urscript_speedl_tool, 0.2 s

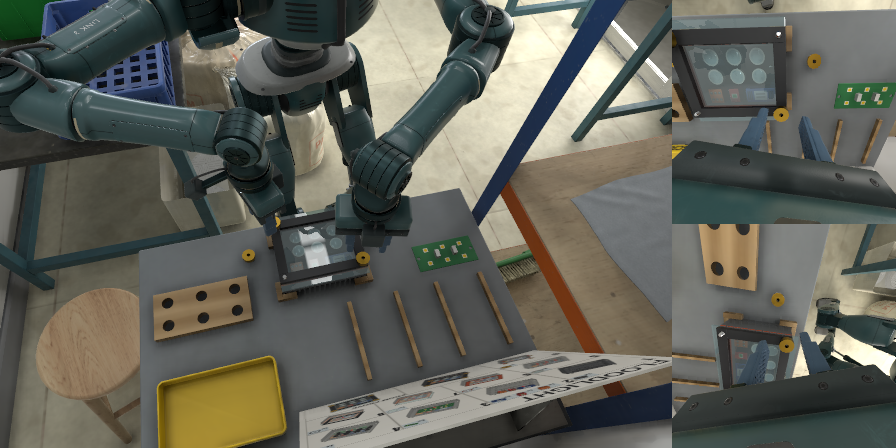R -115 630 376, 0 100 0, -58 0 81, 44. L 68 627 324, -1 100 0, 100 1 -1, 44. Base. Camera 738, 2 86 50, 100 -3 0

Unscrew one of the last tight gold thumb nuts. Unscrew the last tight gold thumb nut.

speedl(in_tool([-0.059, 0.004, -0.009, 0.00, -0.02, 1.38]), a=5) # right
rq_move(153) # right
speedl(in_tool([-0.021, -0.007, -0.002, 0.02, -0.01, 0.37]), a=5) # left
rq_move(153) # left
set_base([0.000, 0.000, 0.00])
